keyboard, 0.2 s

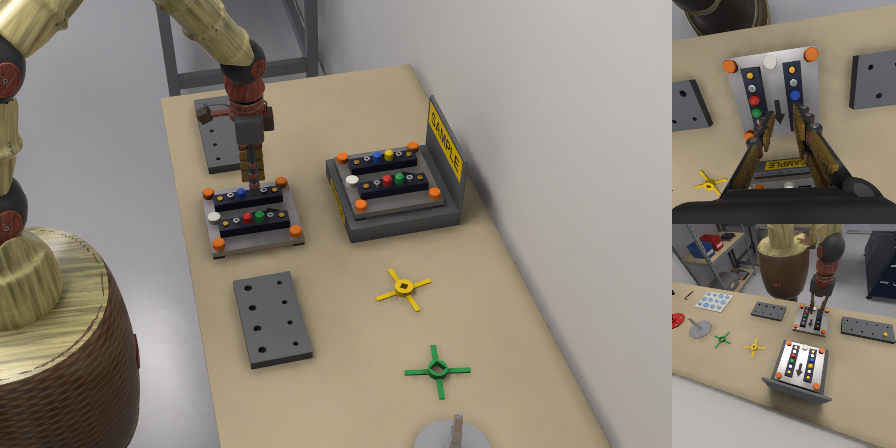R -162 1198 1369, 1 100 0, -14 0 99, 30. Base. Camera 1298, 0 69 72, 100 0 0

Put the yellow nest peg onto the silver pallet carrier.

> a9 w45
